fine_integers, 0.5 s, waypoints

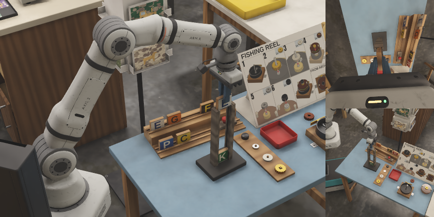R 463 -412 1088, -1 0 -100, 62 79 0, 12. Base. Camera -924 -716 2177, 73 27 -63, 33 -94 -3
46280,-41242,108791,-10280,-29622,12,1199,0,0,0

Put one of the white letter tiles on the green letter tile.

46231,-41230,102192,-10283,-29626,15,0,-11,0,1
